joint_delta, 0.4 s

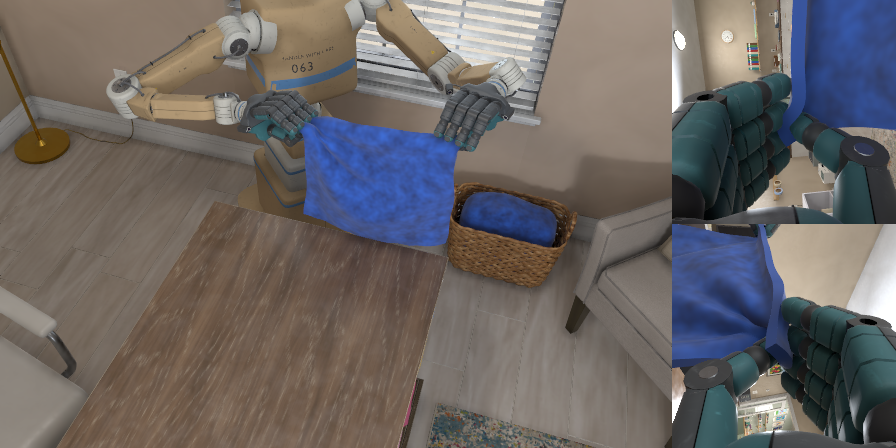R joints 1 77 140 -30 -22 104, 541 -247 1128, 86 44 25, -23 -10 97, 0, tips 0 -13 180, 43 8 183, 14 8 183, -14 8 183, -43 8 183. L joints 71 25 61 87 -65 -45, 803 45 1167, 46 -88 -11, -5 10 -99, 0, tips 0 17 180, 43 -4 183, 14 -4 183, -14 -4 183, -43 -4 183. Torso joints 367. Camera 1728 -751 2145, -61 31 -73, 45 89 0

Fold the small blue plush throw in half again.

R500499500498501501500t500524488i500491496m500490496r500491496l500491496 L501500499500500499500t500477489i500511495m500511495r500511495l500511495
